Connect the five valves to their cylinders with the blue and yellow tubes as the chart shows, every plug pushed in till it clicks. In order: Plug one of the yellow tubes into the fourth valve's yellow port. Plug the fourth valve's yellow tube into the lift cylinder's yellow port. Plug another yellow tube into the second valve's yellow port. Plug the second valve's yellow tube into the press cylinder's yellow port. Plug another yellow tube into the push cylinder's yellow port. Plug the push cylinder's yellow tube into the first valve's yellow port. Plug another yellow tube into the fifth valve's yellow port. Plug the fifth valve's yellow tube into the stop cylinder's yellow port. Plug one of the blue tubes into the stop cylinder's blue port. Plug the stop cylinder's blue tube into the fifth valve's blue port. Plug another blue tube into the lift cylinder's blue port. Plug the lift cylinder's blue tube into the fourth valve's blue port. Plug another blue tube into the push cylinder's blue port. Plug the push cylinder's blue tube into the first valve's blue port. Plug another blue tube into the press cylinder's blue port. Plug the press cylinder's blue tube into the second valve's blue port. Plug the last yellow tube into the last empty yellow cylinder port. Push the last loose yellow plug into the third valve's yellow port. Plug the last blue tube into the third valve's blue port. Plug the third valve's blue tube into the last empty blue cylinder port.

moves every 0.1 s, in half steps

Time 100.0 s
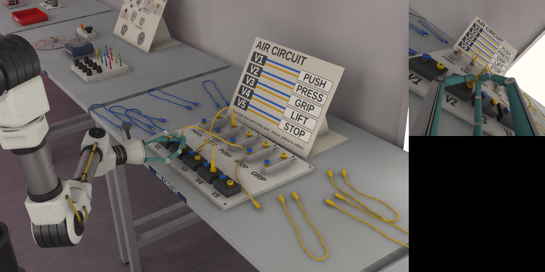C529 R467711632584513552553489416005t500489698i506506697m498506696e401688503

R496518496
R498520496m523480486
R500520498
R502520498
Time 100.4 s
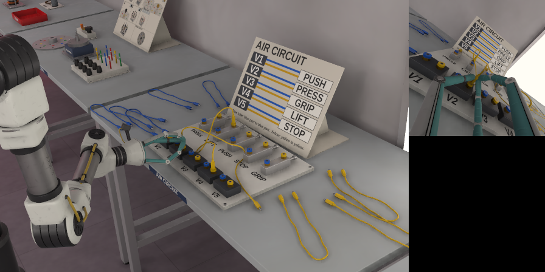C529 R467712632584513552553489416005t500488698i506506697m498506697e401688503

R500518500498500502500i470480482m522480486
R498516498
hold
R498516496
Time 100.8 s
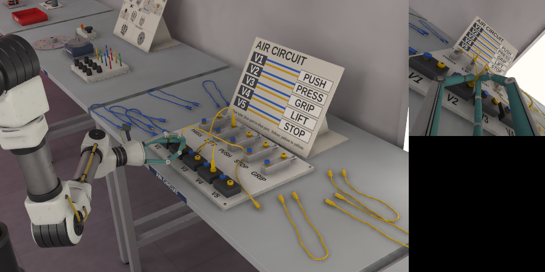C529 R467712632584513552554489416005t500488698i506506697m498506697e401688504

Rt501526489i470481483
R498514496
R498506496
R498498498
R498494498t501526489i469481482m522479486
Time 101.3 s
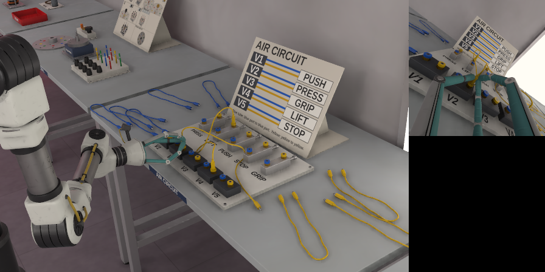C529 R467712632584513552554489416005t500488698i506506697m498505697e401688503

R498490498
R498490498
hold
Rt501524491i475484486m521482488
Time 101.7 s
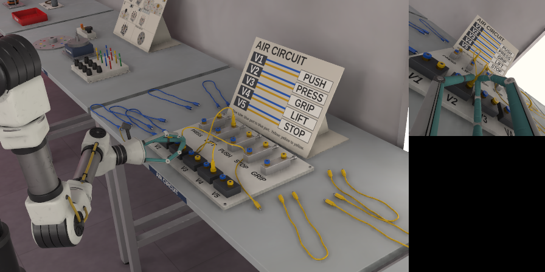C529 R467711632584514552554489416004t500488698i504505697m496505697e401688503

Rt501527489i472482484m524480485
Rt501527489
Rt501527489
Rt500514495i486491493m513489493
Rt500499500i501500500m501500500
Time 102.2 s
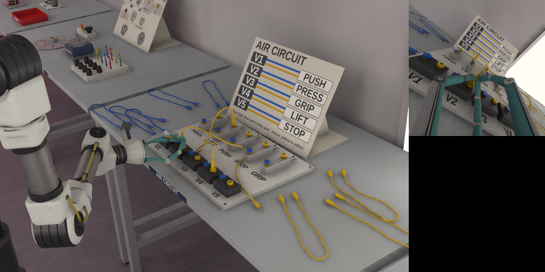C529 R467711632584514552554489416004t500488698i504505697m496505697e401688503

Ri501500500m499500500
Rt500499500i502501500m499501500
Rt500499500i502501500
Rt500498500i503501500m499501500
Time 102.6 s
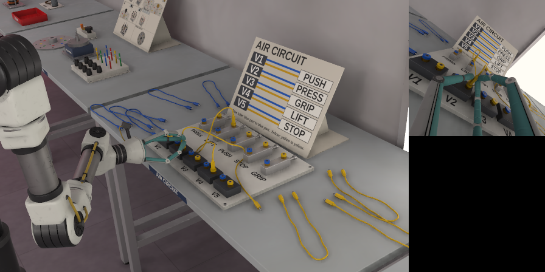C529 R467711632584514552553489416010t500485698i507507697m493507698e401688503

Ri502501500
hold
R491498495i503501501m496502500
R479494488t500500501i505502502m494502501e500500486
R466480478t500499501i506502502m494502501
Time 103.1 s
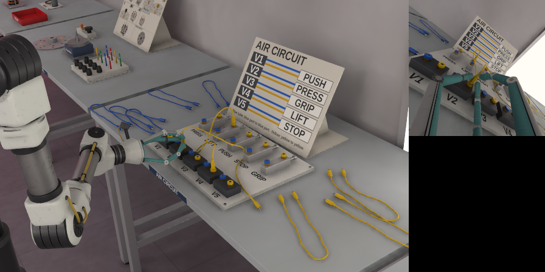C529 R465710631584514552554489416018t500483699i512508699m488509698e400688502

R455458471m496501501
R453430471t500499500i503500500
R456398475i502500500m498500500
R470388479500496500500
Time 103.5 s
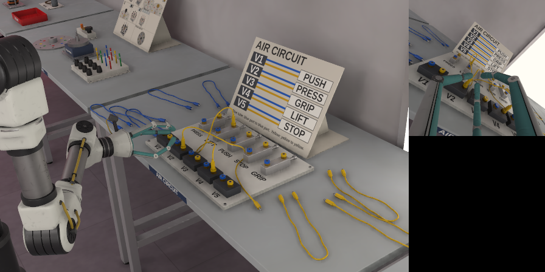C529 R459699626584514552554489416023t500482699i515509699m485509699e397688497

R484396478500488498500m499500500
R501424474500478498500
R513454471502466496500
R524478468502458496500
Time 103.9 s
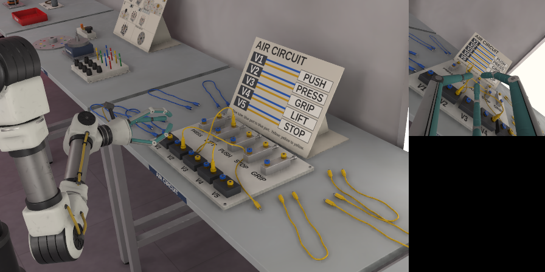C529 R458687623577514563564489424023t500482699i516509699m485509699e404687489

R530490467502452498500
R532492465502450498500
R534492466500448500500
R536494464500448500500
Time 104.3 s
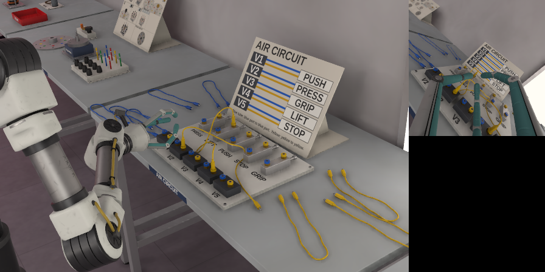C529 R463686619557513581582489444023t500482699i516509699m485509699e428677471

R538492464498450502500
R542492462498450502500e650356432
R545492461496450502500e647340446
R547492461494450501500e633334460
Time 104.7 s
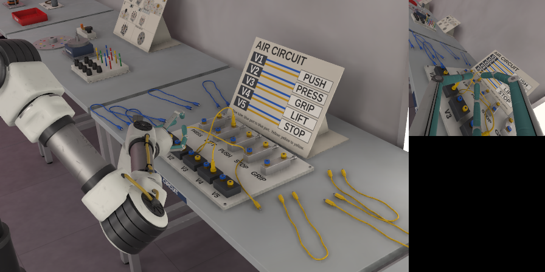C529 R469686613532514594595489470023t500482699i516509699m485509699e452655459

R549492459492450501500e606344469
R551492457490450503500
R553494456486452502500
R555494454484452500500
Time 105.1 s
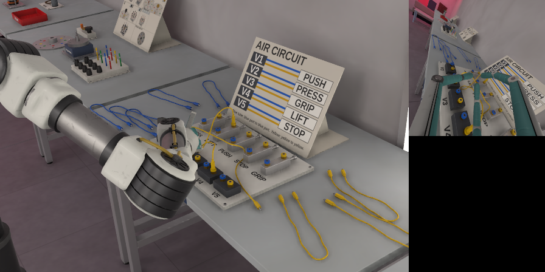C529 R476685607505520598599489497023t500482699i516509699m485509699e467632454

R560494452482454500500
R564494449478454498500
R566494445476456497500
R566494445472460495500
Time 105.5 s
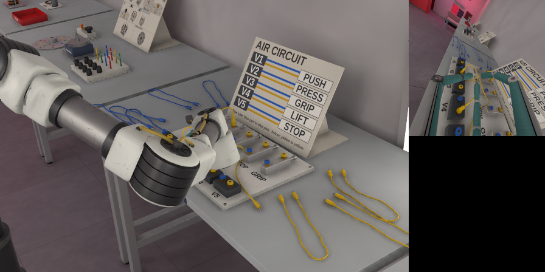C529 R485686598480532593597490524023t500482699i516509699m485509699e469625453

R566494445469462493500e541440529
R566494445465466490500e548428540
R566494445463470488500e547420543
R562496447461474486500e545414547
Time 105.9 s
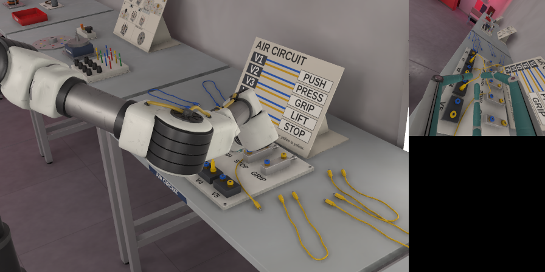C529 R495687589466550580590491543023t500482699i516509699m485509699e476614458

R558498448460480481500e536426540
R554500450456484479500e525442531
R549504453454490477500e519454528
R543504458454494477500
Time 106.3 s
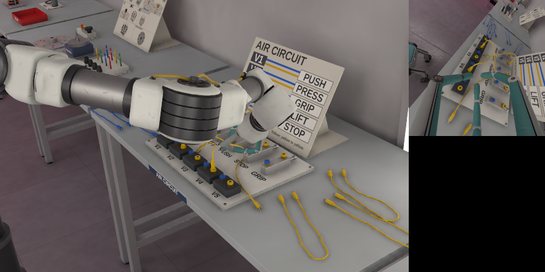C529 R505689580466570562584494553023t500482699i516509699m485509699e481602463

R538506462456498475500
R534508466456502475500
R530510469456506475500
R525512475456508475500
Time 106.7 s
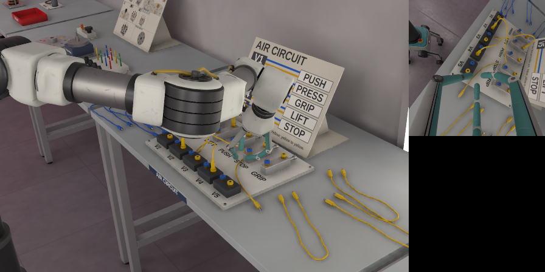C529 R512692573477587543584496554023t500482699i516509699m485509699e483601466

R520514480456510475500
R518516486456512475500
R515518490456512477500
R513518491458514477500
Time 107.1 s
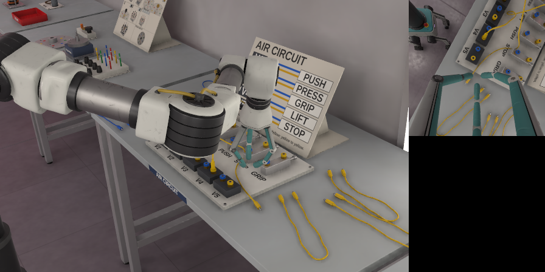C529 R516696569490597521587498549023t500482699i516509699m485509699e482612470

R511518493458514479500
R507518495462514482500
R504516498466514484500
R502514500469512487500
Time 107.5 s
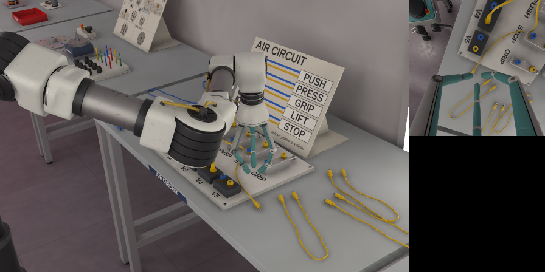C529 R518700567501600501590499543023t500482699i516509699m485509699e482623480

R500512500475510489500
R500508500479508492500
R498506500485506494500
R498502500491506495500
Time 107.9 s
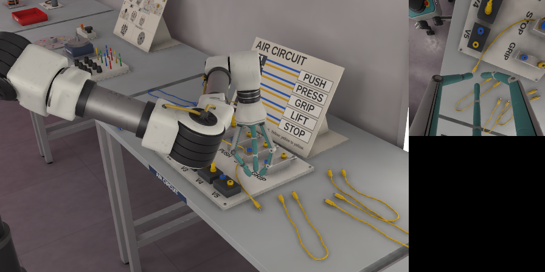C529 R519702566504599489592500538023t500482699i516509699m485509699e482629488

hold
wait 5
R496498498
hold
hold
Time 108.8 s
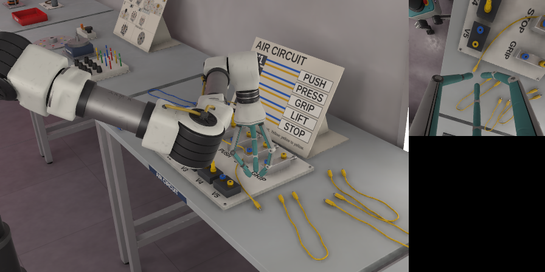C529 R519702566505599488593500537023t500482699i516509699m485509699e482630489

hold
R496510498t500503500i497498500m503498500
R497526494t500506498i492495497m508495497
R497546492498498500500t500501500i499500500m500500501
R499560490t500504499i496498499m504498499
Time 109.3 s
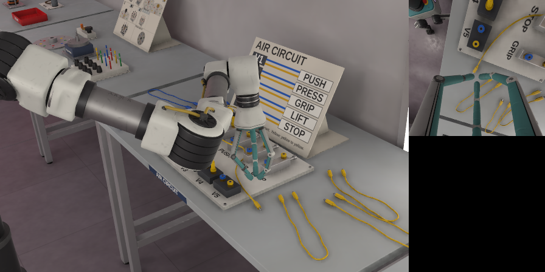C529 R519706565505599487593500538012t500487698i510506698m490506698e481631489

R499570490t500513496i485491494m515491494
R497574490500500500500t500501500i498499500m502498500
R497568490t500494502i506503503m494503503
R499560492t500493503
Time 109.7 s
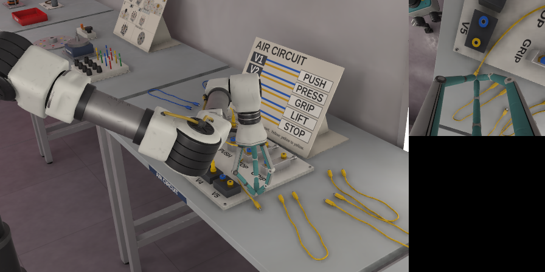C529 R519718564505599487593500538008t500488698i508505698m491504698e479635489

R497550494
R496540496
R498528496
R498520498
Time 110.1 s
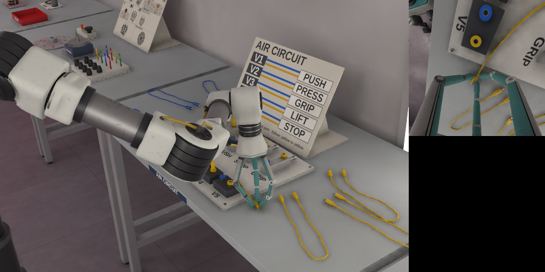C529 R519725563505599487593500538016t500485700i512507699m488507699e478638490

hold
R496508498i501501501
Ri499500501
Ri497499501
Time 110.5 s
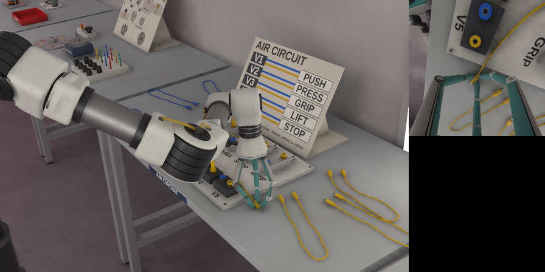C529 R519726563505599487593500538015t500485700i511506698m488507700e478638490

hold
Rt500505498i497498499m506496498
Rt500516494i485491493m520488492
Rt500526489i473484485m531482484
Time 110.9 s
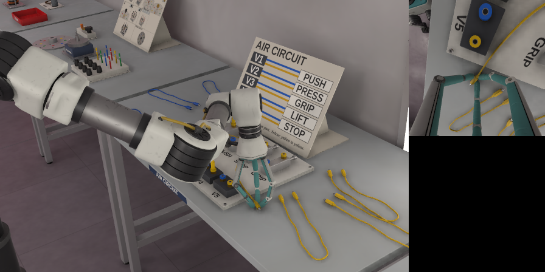C529 R519726563505599487593500538009t500487699i508506698m492506698e477638490

Rt500529488i470480484m529481484
Rt500527489i472480484m523480486
Ri473479484m522479486
Ri472482484m526481484
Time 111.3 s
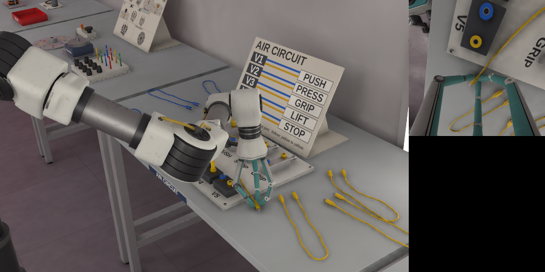C529 R519726563505599487593500538005t500488698i505505697m496506697e477638490

hold
hold
R498490498
R498476496
R501458488
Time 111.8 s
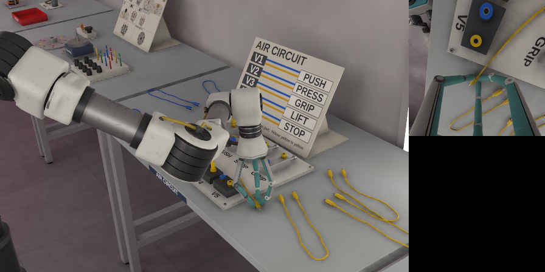C529 R519725563505599487593500538005t500488698i505506697m497506697e478638490

R505446476500504500500t500519493i481486490m518485490
R509456459500506500500i482487491m516486491
R514476449500508500500t500518493
R514500449
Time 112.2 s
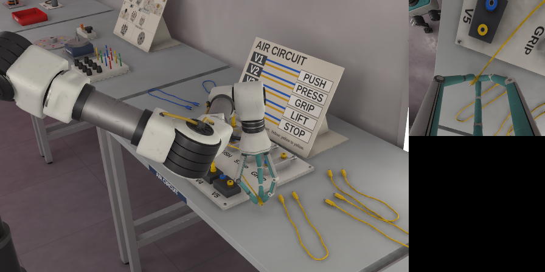C529 R521719557505599487594500535006t500488698i505506697m496506697e479633484

R511518459500504500500
R505528474
R502530486500502500500
R499526492
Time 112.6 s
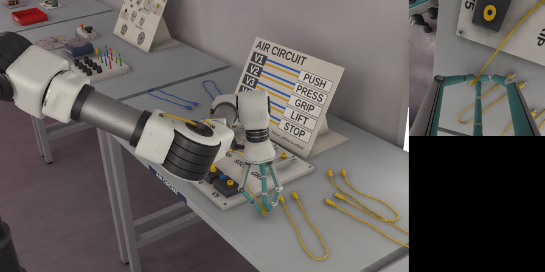C529 R523723553504599487594500534006t500488698i505506697m496506697e479632481

R496518496
hold
R496502500
hold
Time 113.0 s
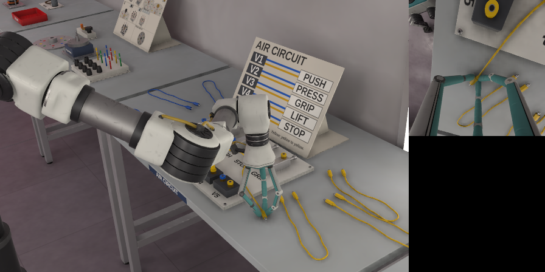C529 R523726552504599487594500533006t500488698i505506697m496506697e478633481

hold
hold
Rt500514496i486490494m513489494
Rt500505499i495497498m504496498
Rt500499500i501500500m499500500
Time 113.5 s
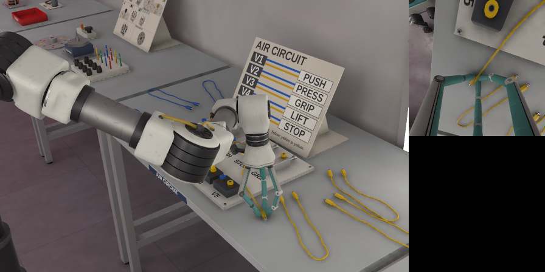C529 R523726552504599487594500533007t500487699i506506697m496507697e478633482

Ri501501500m499501500
Rt500499500i501501500m499501500
Rt500498500i502501500m498501500
Rt500494500i507503500m492503500
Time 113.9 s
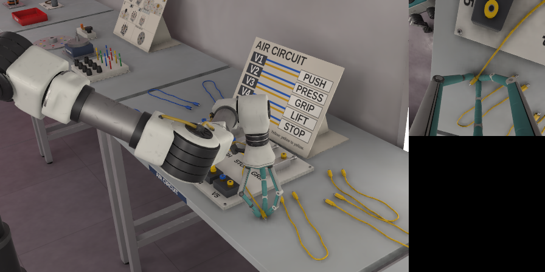C529 R523726552504599487594500533013t500484699i508508697m494508698e478633482

Rt500490500i511504501m487504501
Rt500493501i510504502m488503502
Ri508503502
R498496500i507503502m496501501
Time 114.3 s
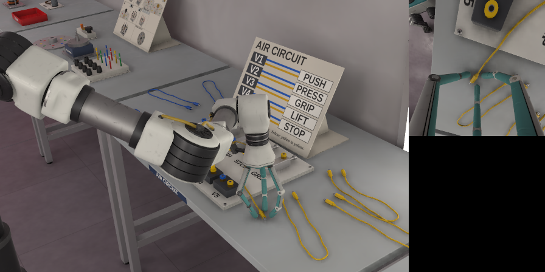C529 R523726552504599487594500533032t500476699i517511698m481512699e479633482

R498486500i508503502
R498470500
R498444500i506502502
R496424498i499499500
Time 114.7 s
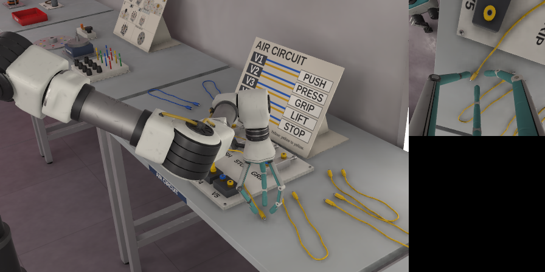C529 R523721552505599487594500533039t500476700i525514701m479512700e479631481

R496412498i497499499
R496414498t500503500i495498499m502498500
R496422500t500505500i495497500m504497500
R496434500t500505500i496497500m504497500
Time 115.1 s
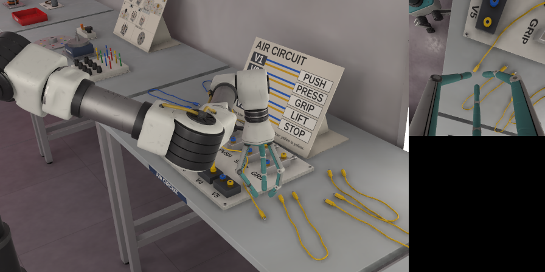C529 R523708552505599487594500533029t500480700i519511700m482510700e481625478

R498450500t500501500i499500500m501500500
R498464500t500510497i487493496m513493496
Rt500501500i498499500m501499500
Rt500507498i491494497m509495497
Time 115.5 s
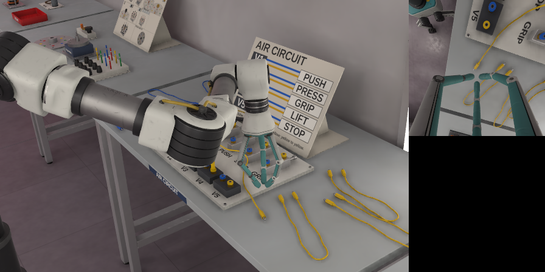C529 R523703552504599487594500533013t500486698i511506698m490506698e482622478

Rt500496502i505503502m494503502
Rt500497501
R496496498m494503502
hold
R496504500t500501500i498499500m501499500
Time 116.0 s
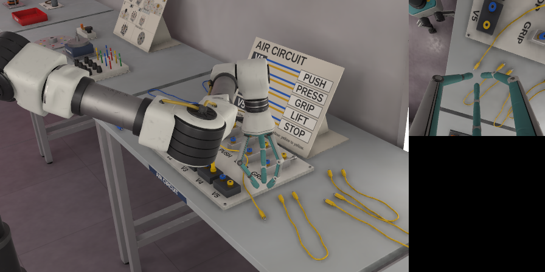C529 R523702552504599487594500533023t500482699i516509700m484509699e482622478

R496518500500502500500t500508497i489494496m510494496
R496536500500504500500t500502500i498499500m502499500
R494554499500508500500t500505499i494496498m506497498
R494566499500510498500t500513496i484491494m516491494
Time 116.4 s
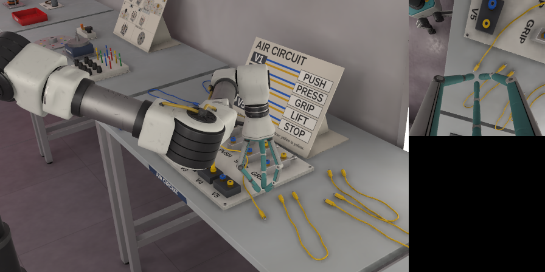C529 R523707552504599487595501532012t500487699i510506698m489506698e481624479

R494572499500512498500t500501500i498499500m502499500e491534513
R494570499t500494502i508505503m493504503
R494564499500506498500t500493503i508505503
R494554497
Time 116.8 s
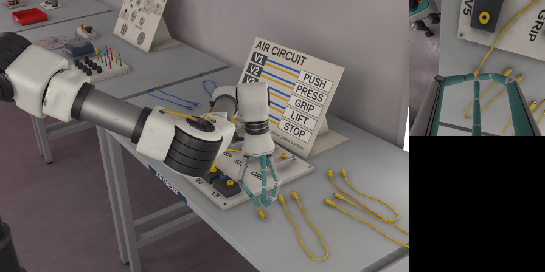C529 R522719552504599486596500526013t500486699i511506699m489506699e480630481

R496544498
R496534498
R496524498
R496516500
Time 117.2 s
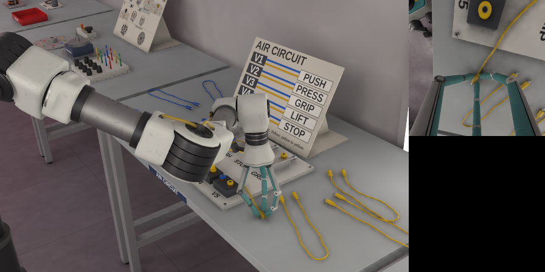C529 R522726552504599486597500526016t500485700i512507699m488507699e479633482

R496508498500500500500
Rm500500501
Rt500501500i498499501m499500501
Rm499500500
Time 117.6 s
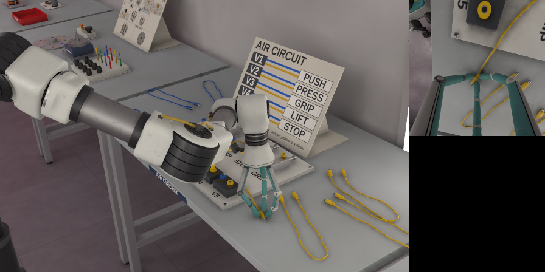C529 R522726552504599487597499526016t500485700i511507698m487508700e479633482

hold
Rt500506498i496497499m508495497
Rt500517493i483489492m522487491
Rt500527488i471482484m532481484
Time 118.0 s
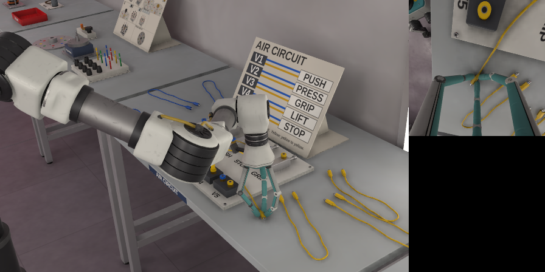C529 R522726553504599487597500526009t500487699i508506698m493506698e479633482

Rt500528488i469480483m527481485
Ri470479483m520481488
Rm519480489
Rt500526489i471478483
hold
Ri472478483m518479489
hold
Ri472477483m517478489
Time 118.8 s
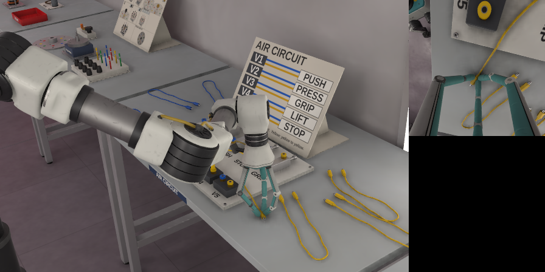C529 R522726553504599487597500526005t500488698i507505697m498506696e478633482

R496500496
R496488496
R496470496
R498440498t501527489i474477483m516478489
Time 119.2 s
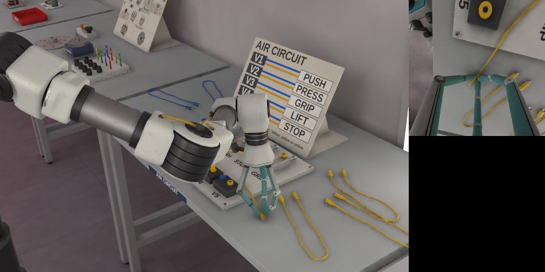C529 R522724552504599486597500526004t500488698i505504697m496505697e479633481

R496416500502498500500t501520492i483482489m508483494
R494410501511494507500t501519493i485482491m506485495
R490414503523486515500t501523492i484481490m508484495
R489418505530482519500t501528489i481480488m512483493
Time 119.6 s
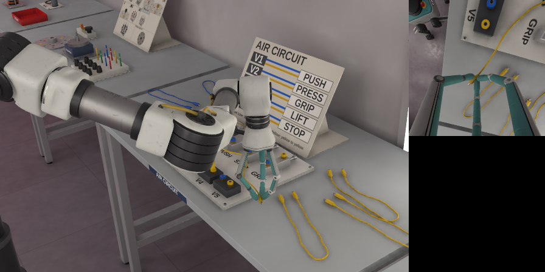C529 R521711553500600494595502530005t500486699i505503697m495503697e481624477

R487420507536478522500i474484486m527484485
R485418508538478524500t500529488i473483484m529483483
R483416508539478526500
R481412510539480528500
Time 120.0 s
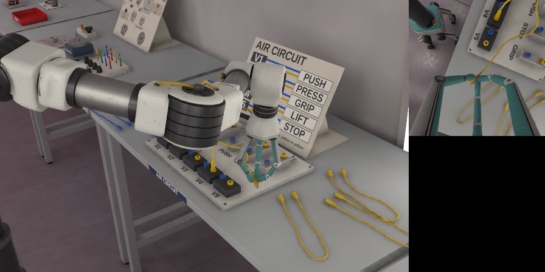C529 R518698556486598513590507543003t500489698i504505697m496505697e483608468

R481408512537482530500
R480404514537484532500
R478402516537486532500
R476400519538488534500
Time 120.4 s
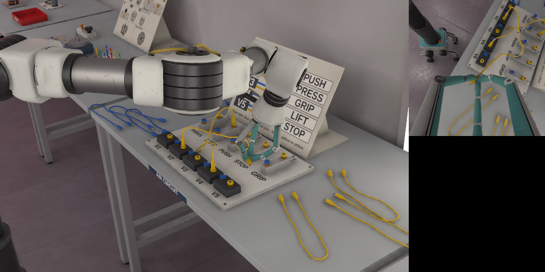C529 R514683559468590531584512552003t500490697i503505697m496505697e483590467

R472398521538490534500
R469396527538492536500
R468396531536494536500
R466398538536498536500
